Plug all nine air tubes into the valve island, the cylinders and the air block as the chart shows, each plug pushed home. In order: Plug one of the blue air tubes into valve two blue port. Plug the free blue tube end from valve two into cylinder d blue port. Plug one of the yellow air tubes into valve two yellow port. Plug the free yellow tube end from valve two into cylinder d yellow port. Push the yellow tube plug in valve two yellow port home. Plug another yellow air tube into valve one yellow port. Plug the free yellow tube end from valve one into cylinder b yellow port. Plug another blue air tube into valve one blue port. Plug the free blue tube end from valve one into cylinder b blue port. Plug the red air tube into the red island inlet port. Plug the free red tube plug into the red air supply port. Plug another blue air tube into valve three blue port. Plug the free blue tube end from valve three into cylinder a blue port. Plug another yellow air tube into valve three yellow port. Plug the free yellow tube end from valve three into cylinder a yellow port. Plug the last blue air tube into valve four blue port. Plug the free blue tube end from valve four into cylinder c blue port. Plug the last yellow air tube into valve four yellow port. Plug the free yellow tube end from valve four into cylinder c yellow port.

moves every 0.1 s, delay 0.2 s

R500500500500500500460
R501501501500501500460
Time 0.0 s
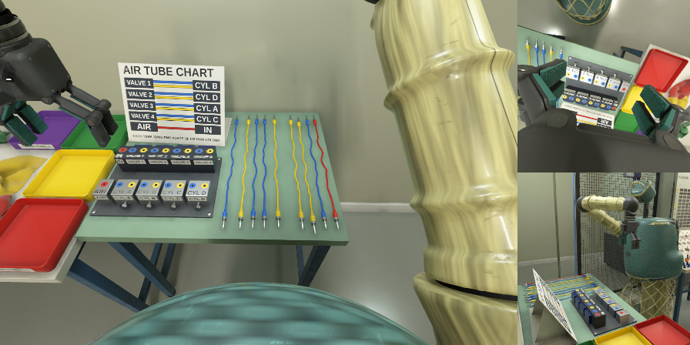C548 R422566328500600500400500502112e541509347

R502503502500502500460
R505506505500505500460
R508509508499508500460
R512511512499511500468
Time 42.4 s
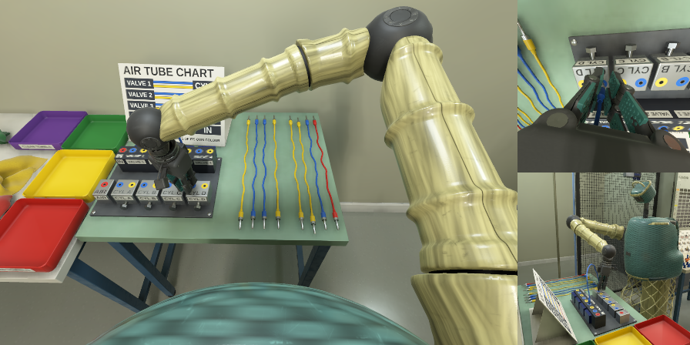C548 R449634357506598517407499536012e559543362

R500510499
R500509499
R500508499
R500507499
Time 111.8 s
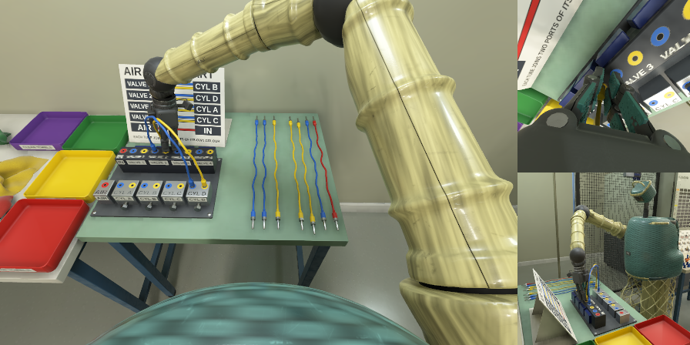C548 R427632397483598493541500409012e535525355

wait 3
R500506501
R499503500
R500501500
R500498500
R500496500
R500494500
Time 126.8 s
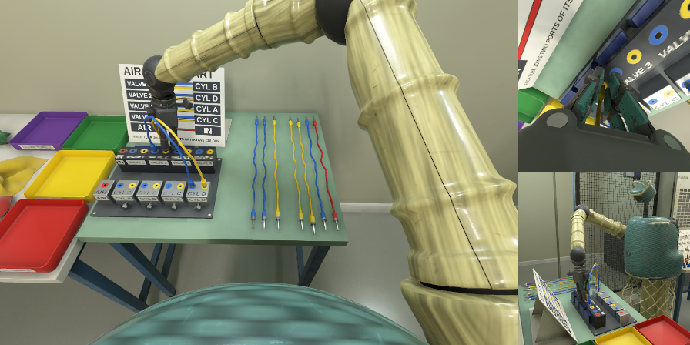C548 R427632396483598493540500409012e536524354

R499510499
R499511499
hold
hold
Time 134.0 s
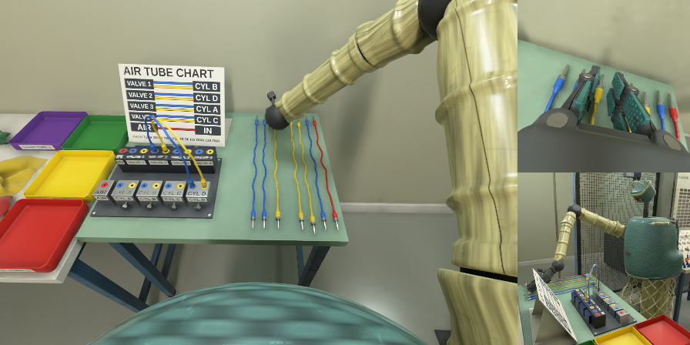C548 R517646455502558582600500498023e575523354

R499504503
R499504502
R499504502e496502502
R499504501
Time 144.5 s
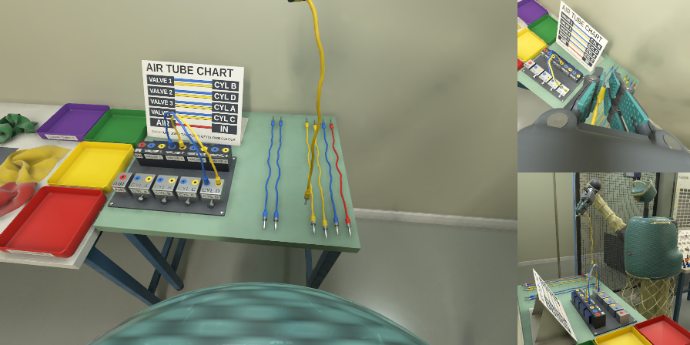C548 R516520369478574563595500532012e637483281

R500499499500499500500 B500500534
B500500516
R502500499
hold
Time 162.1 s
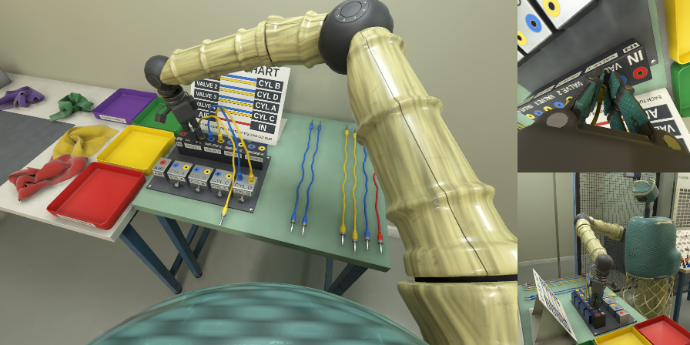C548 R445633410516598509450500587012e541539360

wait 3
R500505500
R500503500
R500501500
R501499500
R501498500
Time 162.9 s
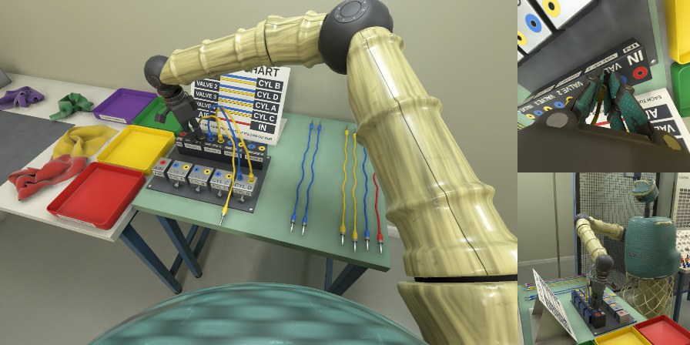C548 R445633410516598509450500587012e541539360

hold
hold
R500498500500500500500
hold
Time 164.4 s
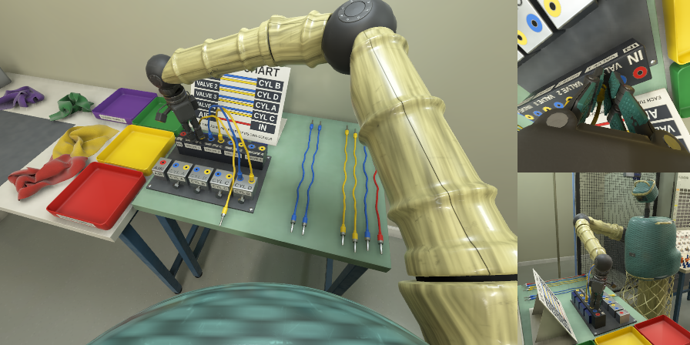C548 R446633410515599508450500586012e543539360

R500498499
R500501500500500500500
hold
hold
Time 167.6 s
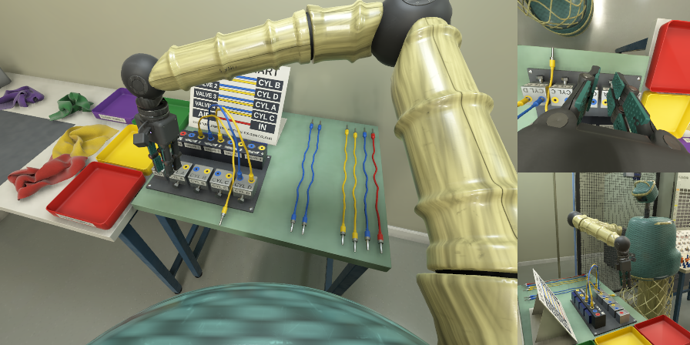C548 R441617357493599487410500544023e563536360

R528516483490492503500
R531518487490492503500
R532521491490493503500
R530521494490493502500
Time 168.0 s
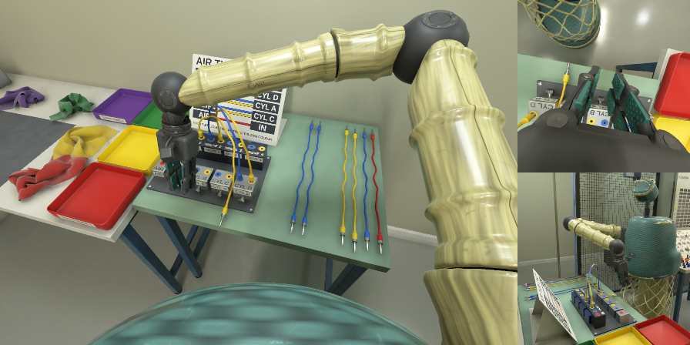C548 R452623348490596473406500533023e576545361

R527523495490494502500
R525524496491494501500
R523523498492495501500
R519519498493496501500
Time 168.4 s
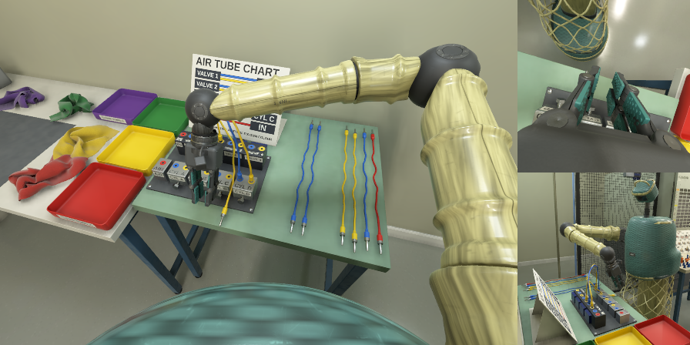C548 R465633344490590458403499523023e589559361

R514513498495497501500
R508507499498498500500
R503503499
hold
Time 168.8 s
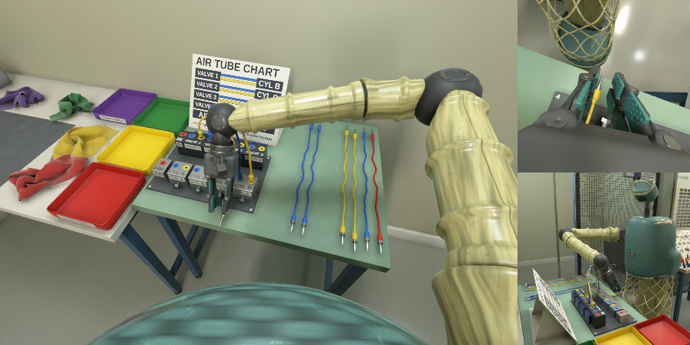C548 R474641343491585449401500517023e596568359

hold
R500500500
hold
R500502500500499500500
R500504500501498500500
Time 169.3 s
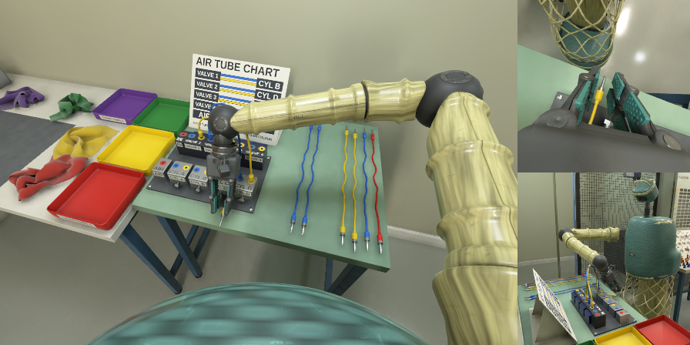C548 R475642343492585448401500516023e596568359

R500505500502497500500
R500505500503496500500
R500505499503495499500
R500505500502496499500
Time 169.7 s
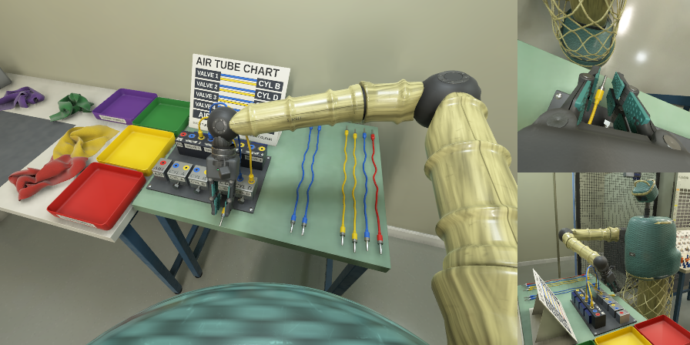C548 R475644343493586450401500513023e596569359

R501506501502496500500
R501506501502496500500
R500505500502497500500
R500505500502498500500
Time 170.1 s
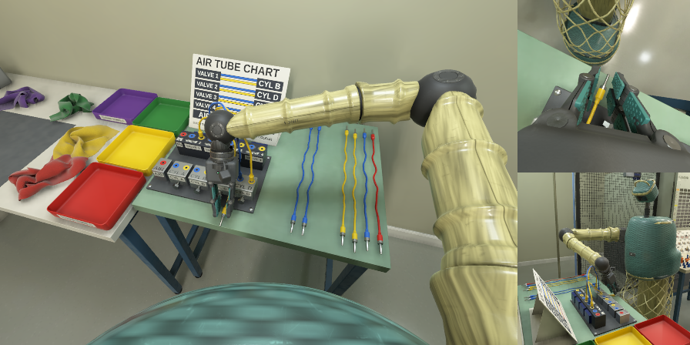C548 R475646344497588452400500506023e594569360

R500506501
R500506501501499500500
R500506501
R500505501
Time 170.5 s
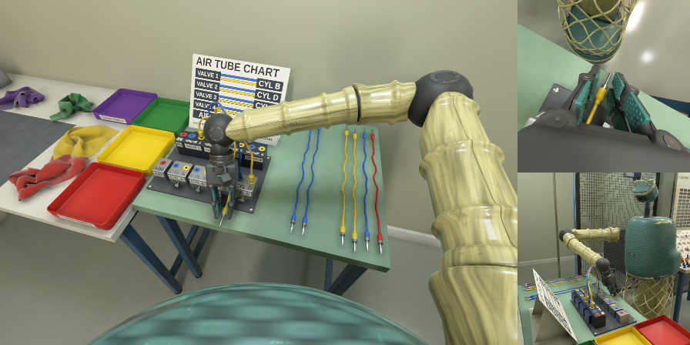C548 R475649344498589454400500504023e593569360

R500504502
hold
hold
hold
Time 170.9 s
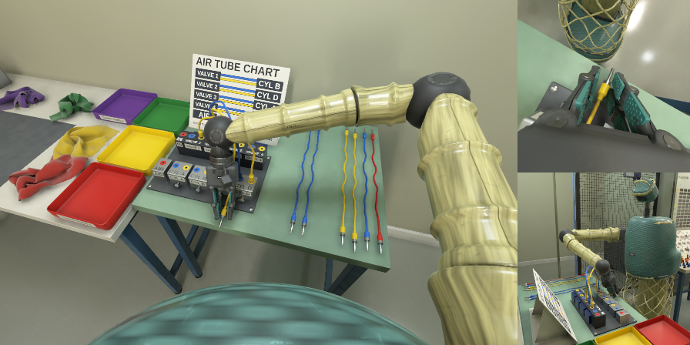C548 R475651345498589455400500503023e592570361

R500500500500500500476
hold
hold
hold
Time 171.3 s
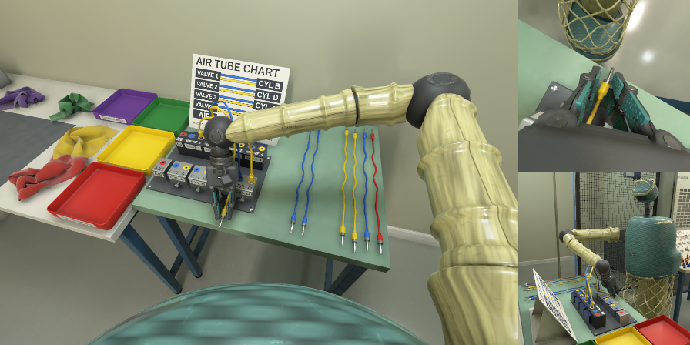C548 R475651345498589455400500503014e592570361

hold
hold
R499496498502500500500
R499490497504500500500
R498481496507500499500
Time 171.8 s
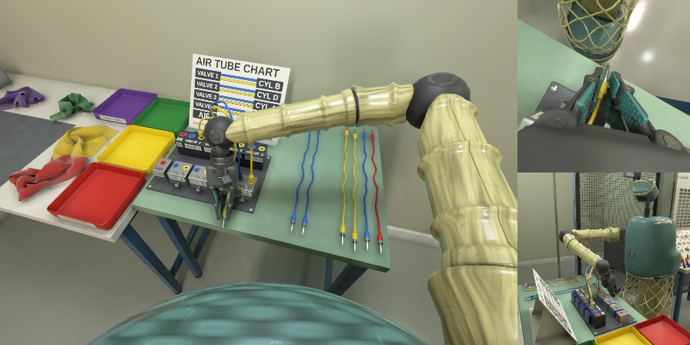C548 R475651345498589455400500503012e592570361

R498475496510501499500
R496476497512501500500
R495480499514502500500
R493482501514504499500e491472497
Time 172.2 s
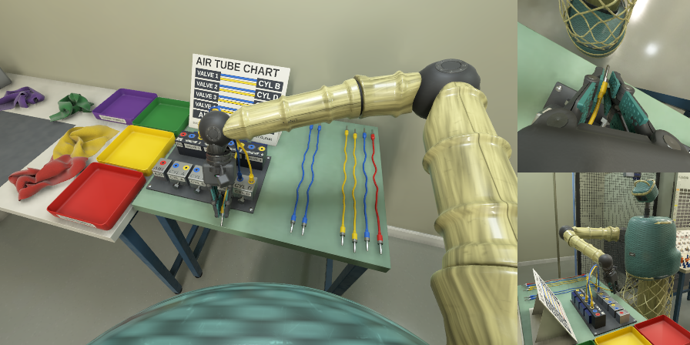C548 R475644343499593464400500504012e592562360

R490484502514505499500
R489487503513506498500
R489488505513507498500
R489491507513508498500
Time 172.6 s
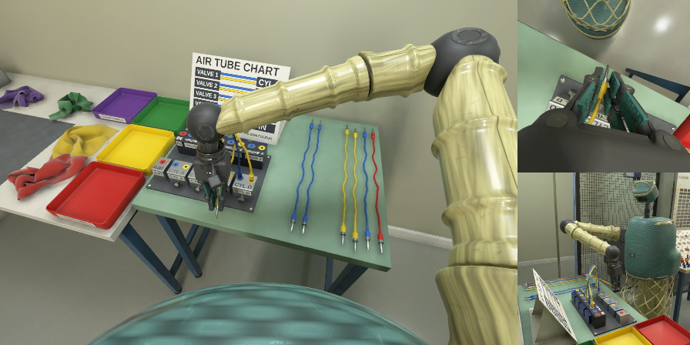C548 R472634343498599485400500509012e589548359

R489492508513509498500
R489492509512509498500
R488492510512508497500
R489493510513507496500
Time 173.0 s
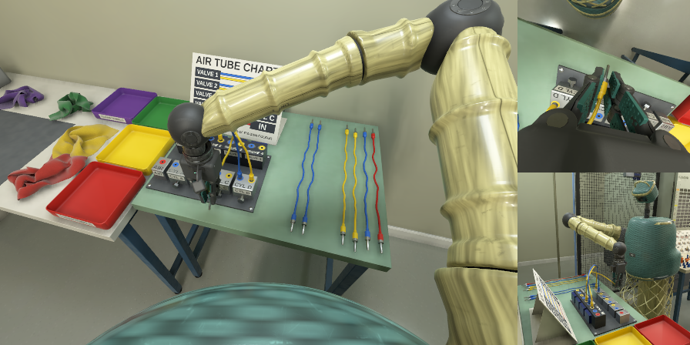C548 R467630346501600504402500521012e580537358

R490494509513508496500
R491494508513507496500
R492495508513507495500
R491497508512507494500
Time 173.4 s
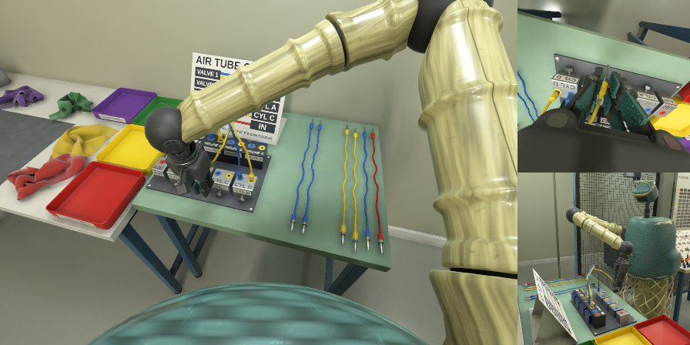C548 R462627351508597522406500533012e568527356

R490497508512507494500e464488494
R490496510512507494500
R492497512513507494500
R493498514513506494500
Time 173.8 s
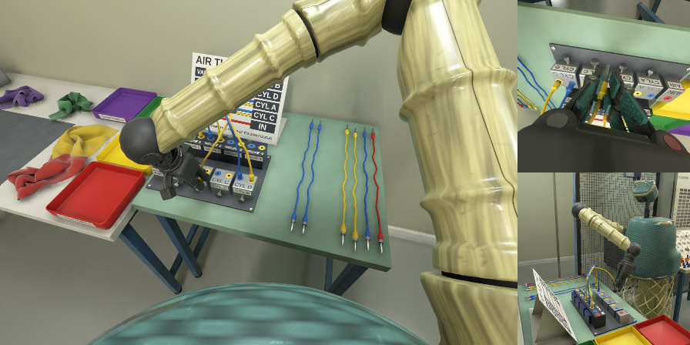C548 R458625354518591538410500543012e554520354

R493499517512506493500
R497500523511505493500
R500502528510503493500
R503508526507501496500
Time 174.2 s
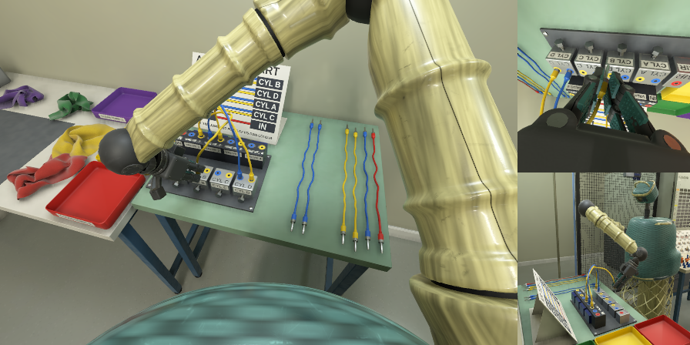C548 R455624361531580551415500552012e538515350

R504514521504500498500
R503514512
R501510503
R500504499
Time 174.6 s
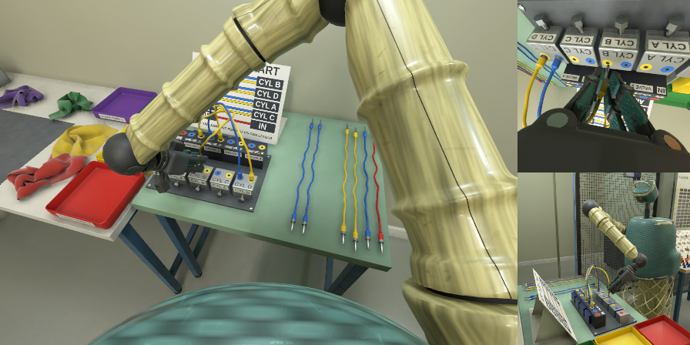C548 R456628372538572558416500555012e531516349

R500502499500500500500
hold
hold
R500500499
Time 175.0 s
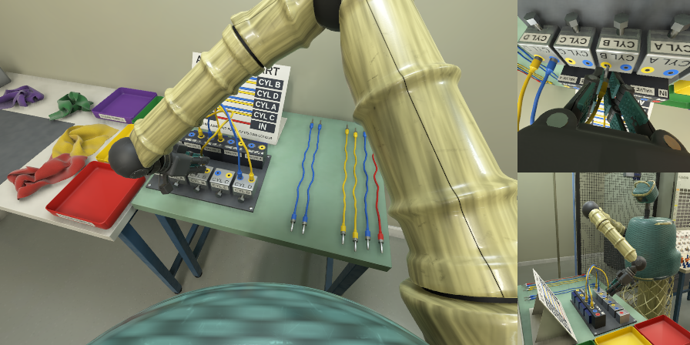C548 R456630373538571560416499554012e530518350

R501498499
R503497499
R504496500
hold
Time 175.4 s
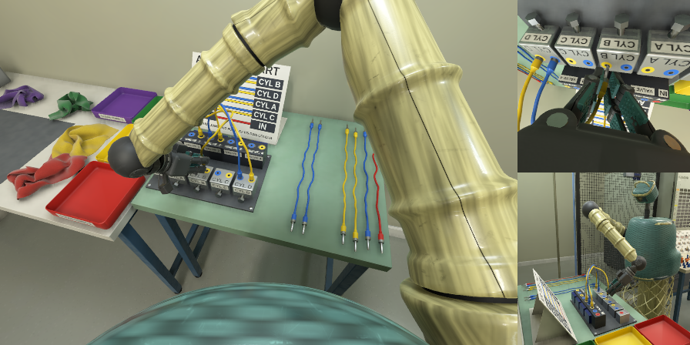C548 R457629372538571559416500555012e531517350

R501499500
hold
hold
hold
hold
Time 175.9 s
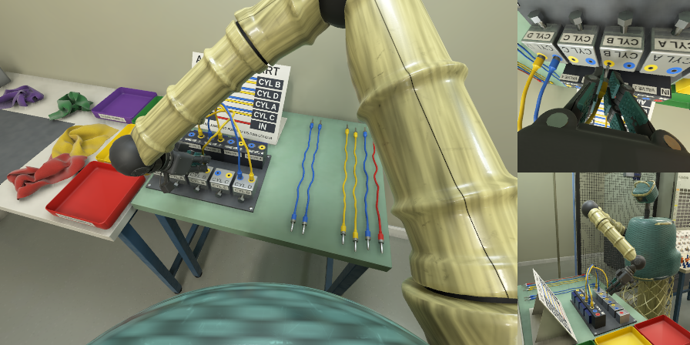C548 R457629372538571559416500555012e532516350

R499501500
R499502499
R499503499
R500503500
R500504500
R501504500
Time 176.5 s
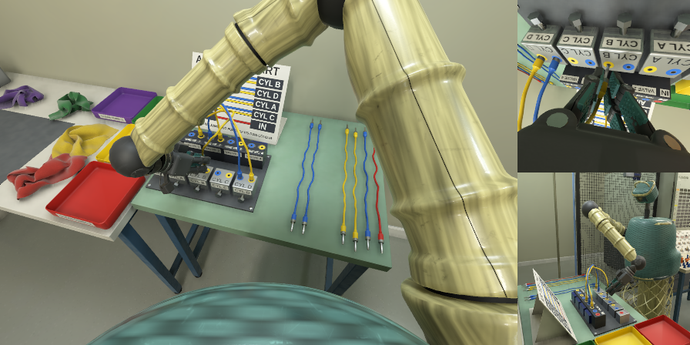C548 R457630372538571559416500555012e531517350

R501505500
R501506499
R501506499499500499500
R501504498
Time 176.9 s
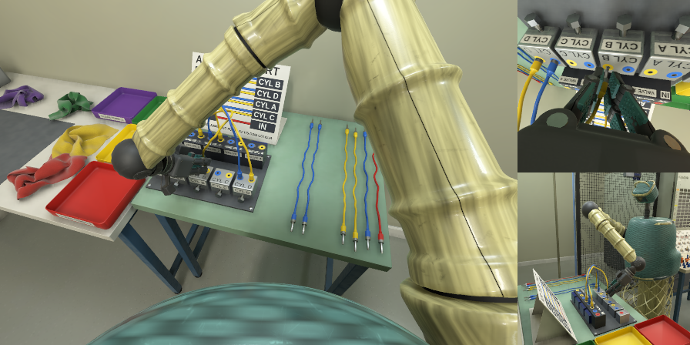C548 R457631373538571559416499554012e531518350

R500499499500500500500
hold
hold
hold
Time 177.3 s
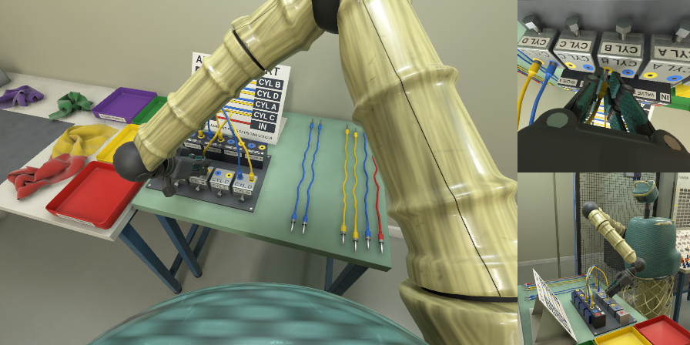C548 R457632373538571560416499554012e530518350

hold
hold
R501498499497500501514
R500498499494500503505
R500498499492500504500
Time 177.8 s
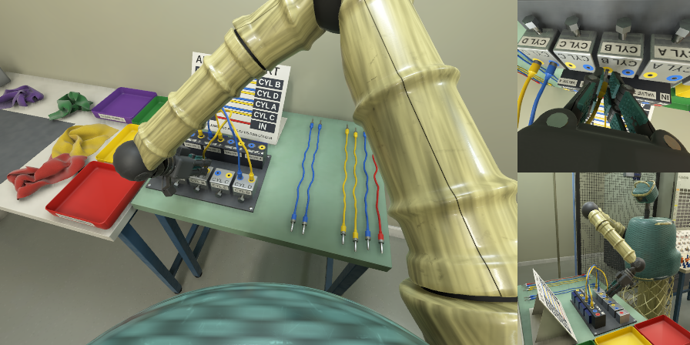C548 R457632373538571559416499554012e531518350

R499500499490500506500
R498500499489500507500
R499500499489500507500
R500499500489500507500
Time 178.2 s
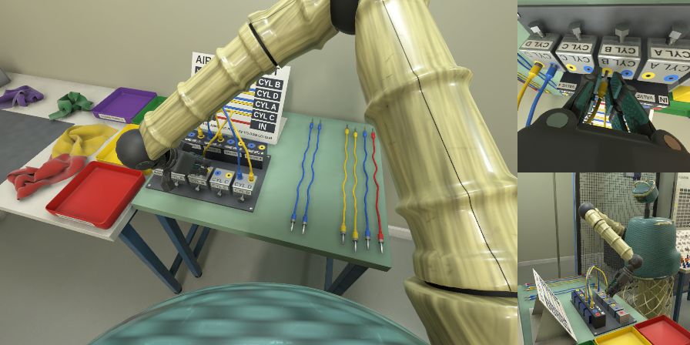C548 R457632372533580551416500554018e539520353

R500499500488500508500
R500499500488500508500
R500499500489500507500
R500500500489500507500
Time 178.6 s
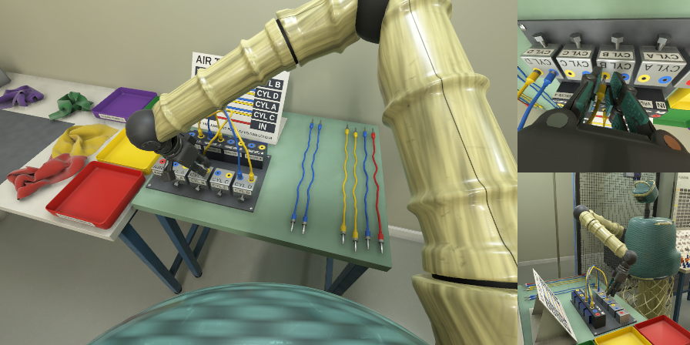C548 R457632372523590536416500554018e550525356

R499499500489500507500
R500500500491500506500
R501500500494500504500
R501500499497500502500
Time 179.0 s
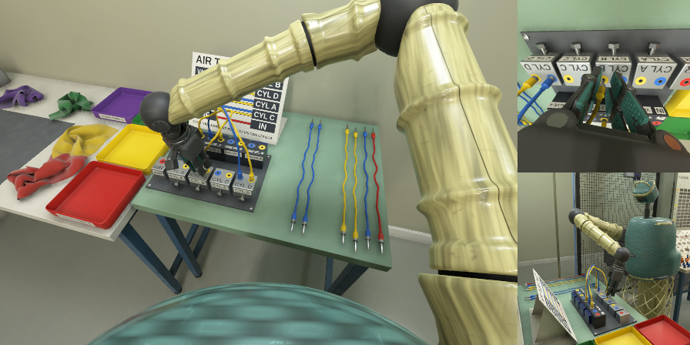C548 R457631372514597520416501554018e561531358

hold
hold
R499500500500500500482
hold
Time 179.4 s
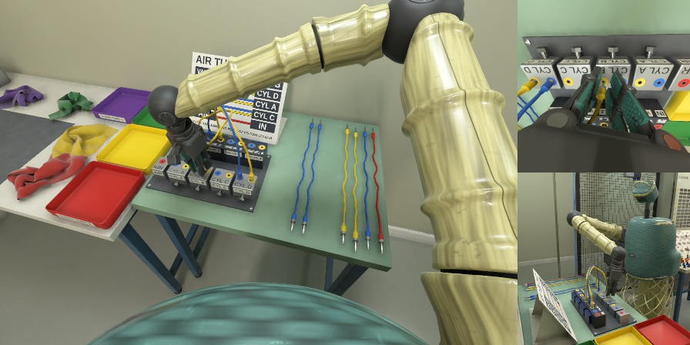C548 R457631372510598515416500554017e564533359

R500500500
hold
hold
hold
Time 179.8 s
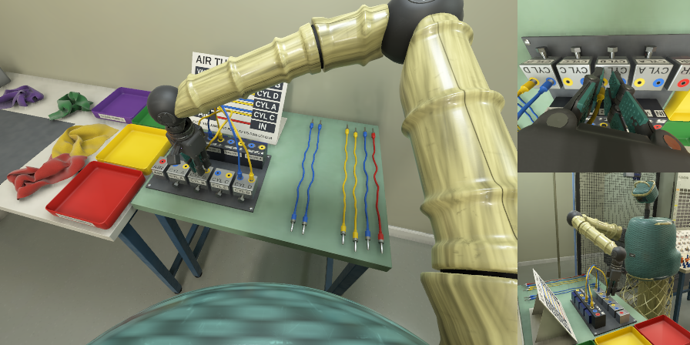C548 R457631372510598515416500554013e564533359

hold
R500501500
R501503500
R501505500
R500507501
R500509501
R500509501
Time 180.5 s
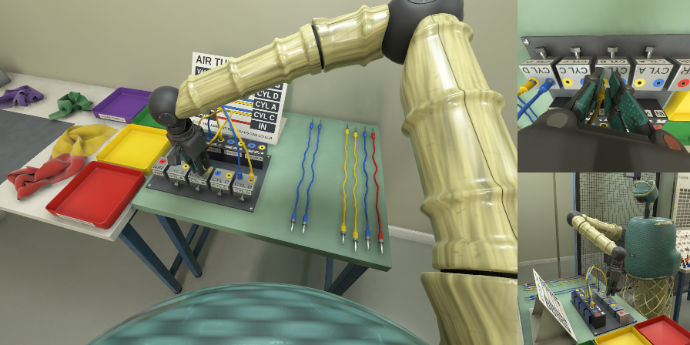C548 R457632372509598515416500554012e565534359

R501507500
R501508500
R501510500
R500511500
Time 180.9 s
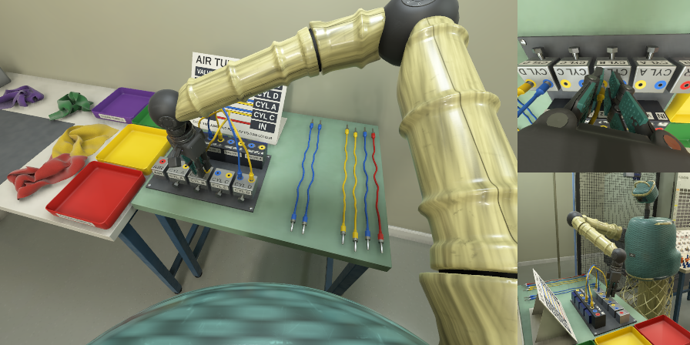C548 R457634372510598515416500554012e564535360

R500510500
R500509500
R500508500
R500507500
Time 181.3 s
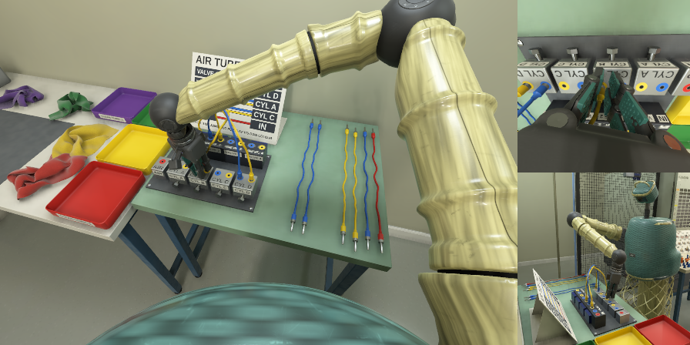C548 R457636372510598515416500554012e563536360

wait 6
R500507500
R500508500
R501509500
hold
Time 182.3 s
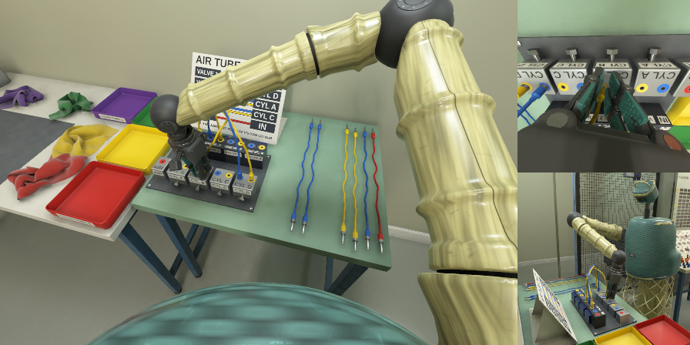C548 R456636373510598516416500554012e563536360

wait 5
R500507499
R500504499
R500500499
R500498499
R500497499
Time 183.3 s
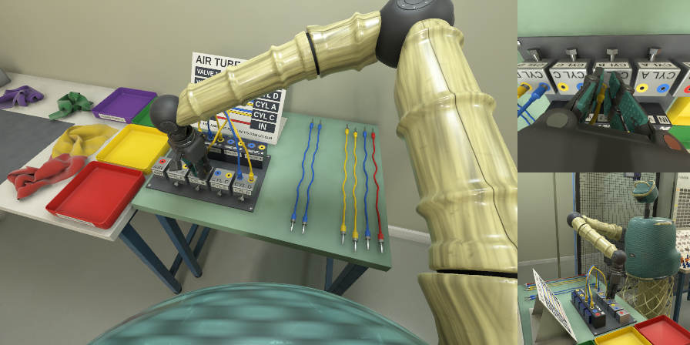C548 R456636372510598516416500554012e563536360

hold
hold
hold
hold
hold
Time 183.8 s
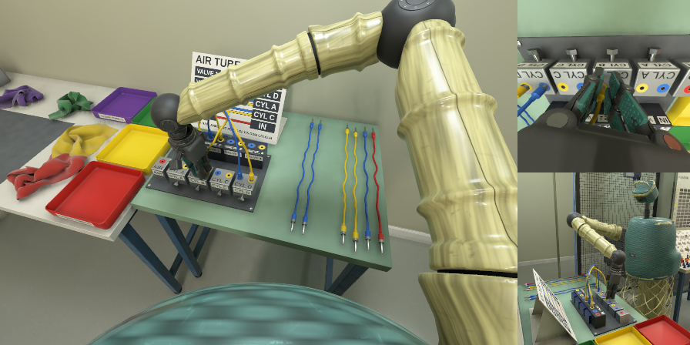C548 R457636372509598515416500554012e563536360

R500496499
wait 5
R500497499500501500515
R500497499500501500511
R500498499
hold
hold
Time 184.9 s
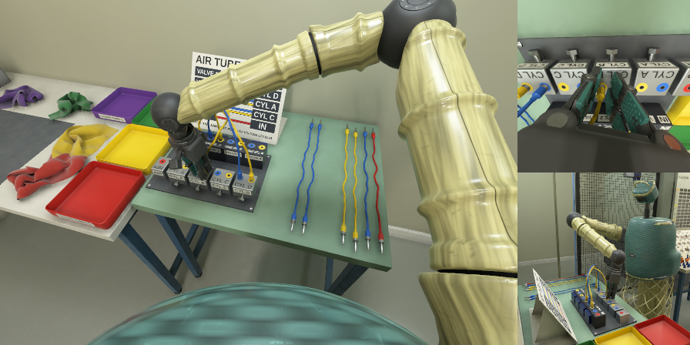C548 R457635372509599514416500555024e564536360

hold
hold
hold
hold
R499496499
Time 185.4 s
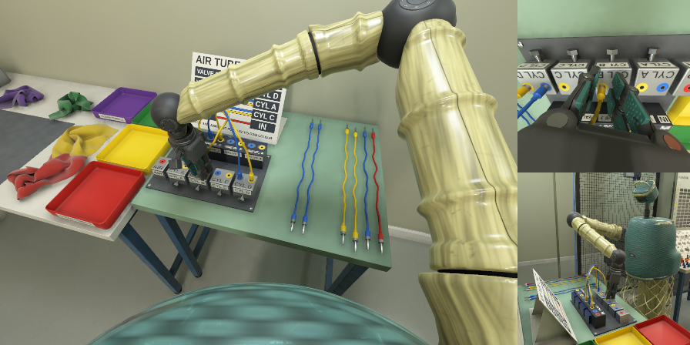C548 R457636372509599514416500555023e564536360

R498491496
R495484493
R492478489499500500500
R491474482497499501500e501492497
R494475476496499503500
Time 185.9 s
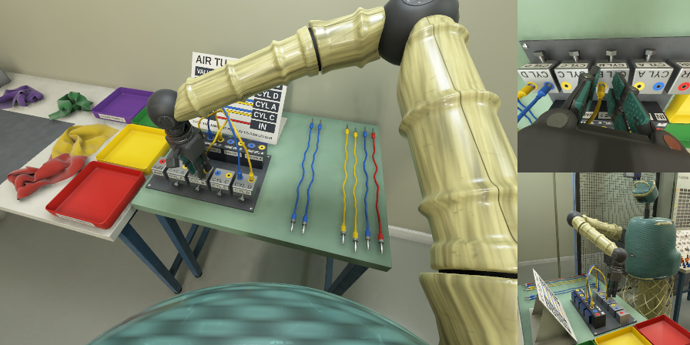C548 R456632371509599514416500555023e563534359

R502478471495498504500
R509481468494497504500
R514484467492496504500
R518487469492496504500
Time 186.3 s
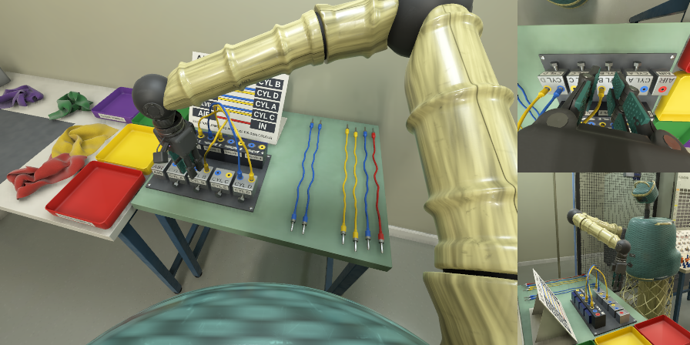C548 R454621361505599509415500553023e566530357

R522489471491495504500
R526489472490494504500
R532493478489494505500
R536498485488494505500
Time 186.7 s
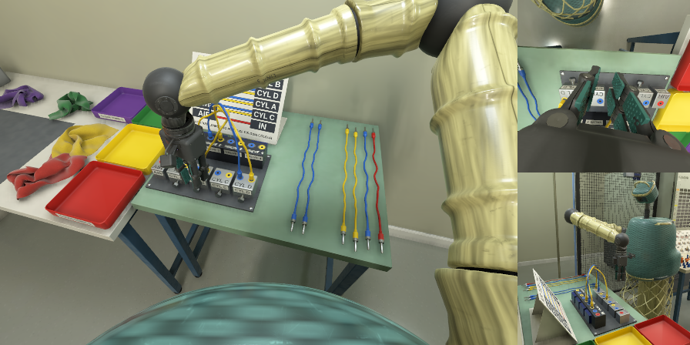C548 R461615347499600499412500547023e579530356

R538502490486494505500
R538505492486495505500
R537508493486495505500
R537509493486495505500
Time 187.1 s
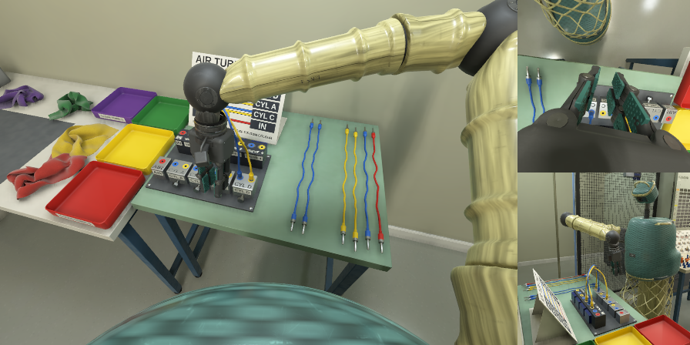C548 R476613340492598481408500539023e599538353

R536510493485495505500e540536487
R534511494485495504500
R533512495485495504500
R532514496485496504500
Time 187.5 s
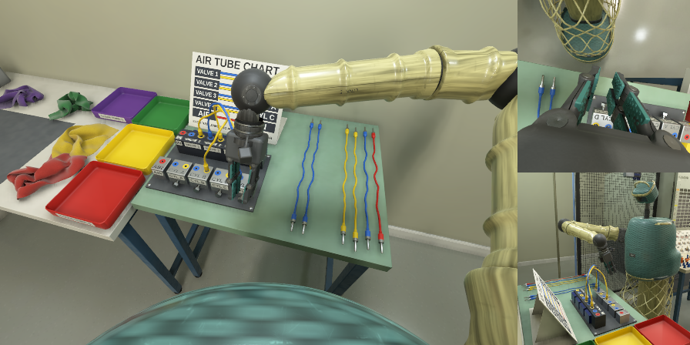C548 R492617337486591461405499532023e619553347

R532516497486497504500
R532519498486498503500
R530522503487499503500
R527526508488499503500
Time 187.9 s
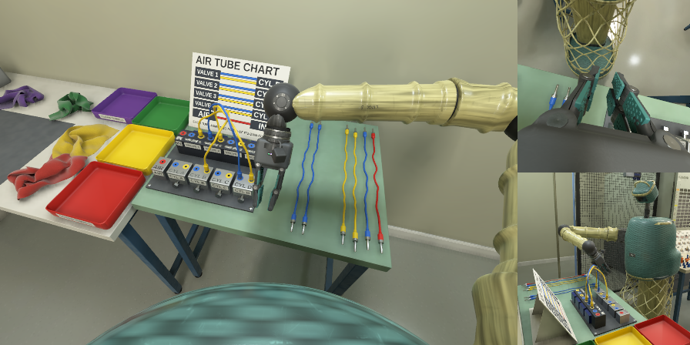C548 R506623335483579442404499527023e632566341

R524528512489499502500
R522529513491500502500
R519527512493500501500
R516524510494500501500
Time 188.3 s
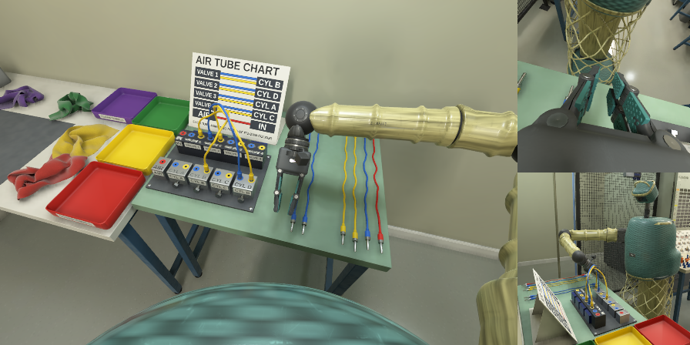C548 R519634338481566428403500525023e640577335

R511516507495500501500
R507508504
R503503502
hold
